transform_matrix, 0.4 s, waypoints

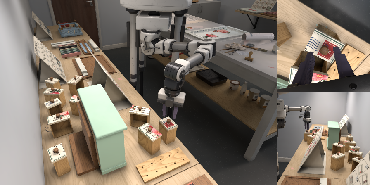R 719 183 151, -1 0 -100, 13 99 0, 36. Base. Camera 1406 208 718, -81 -20 -55, -24 97 0
matrix: -0.992 0.127 -0.006 0.719 0.127 0.992 -0.003 0.183 0.005 -0.003 -1.000 0.151; gripper: 0.036
base: 0.000 0.000 0.000

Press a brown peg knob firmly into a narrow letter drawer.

matrix: -0.992 0.127 -0.003 0.721 0.127 0.992 -0.002 0.183 0.003 -0.002 -1.000 0.140
